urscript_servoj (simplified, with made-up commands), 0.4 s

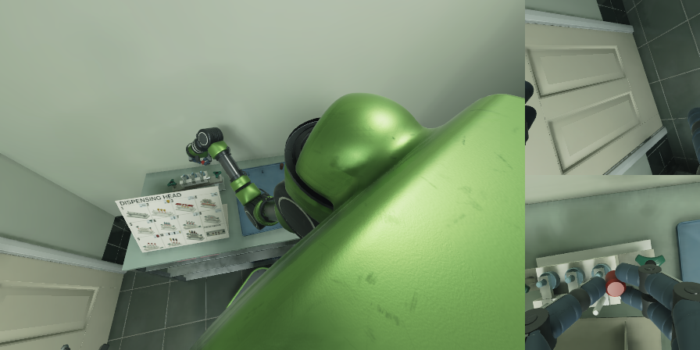R joints 14 19 98 31 -80 117, 658 -313 239, 28 -14 -95, -66 -74 -9, 9, tips 0 -14 145, 12 11 146, -12 14 147. L joints 36 -13 114 2 -96 -20, 427 422 110, 68 18 -71, -68 -18 -71, 126, tips 0 75 145, 12 -74 147, -12 -74 147. Torso joints 744. Base. Head -52 55. Camera 78 -57 919, 35 -45 -82, -79 -61 0
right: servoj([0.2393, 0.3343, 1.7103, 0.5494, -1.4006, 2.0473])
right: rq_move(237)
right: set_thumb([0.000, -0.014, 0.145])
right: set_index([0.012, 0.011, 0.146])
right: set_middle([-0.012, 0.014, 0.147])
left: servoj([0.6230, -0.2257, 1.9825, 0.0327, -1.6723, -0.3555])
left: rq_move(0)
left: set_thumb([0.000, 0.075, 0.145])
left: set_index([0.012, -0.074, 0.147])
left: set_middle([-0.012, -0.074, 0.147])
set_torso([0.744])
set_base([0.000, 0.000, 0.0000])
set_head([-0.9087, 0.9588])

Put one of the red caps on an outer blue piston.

right: servoj([0.1151, 0.4974, 1.4737, 0.5456, -1.3676, 2.1269])
right: rq_move(255)
right: set_thumb([0.000, -0.010, 0.144])
right: set_index([0.012, 0.010, 0.145])
right: set_middle([-0.012, 0.010, 0.146])
left: servoj([0.6237, -0.2260, 1.9828, 0.0332, -1.6722, -0.3563])
set_base([0.000, 0.000, -0.0001])
set_head([-0.9073, 0.9591])
